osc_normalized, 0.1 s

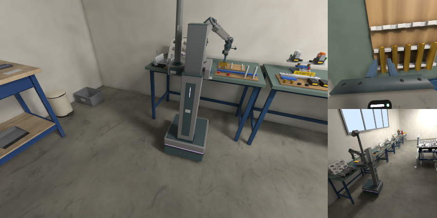R 636 -265 49, 0 0 -100, -100 8 0, 27. Base. Camera -1295 -133 569, 78 26 -57, 31 -95 0

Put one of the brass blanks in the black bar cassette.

[0.000, 0.004, -0.037, 0.000, 0.001, -0.007, 0.50, 0.000, 0.000, 0.000]
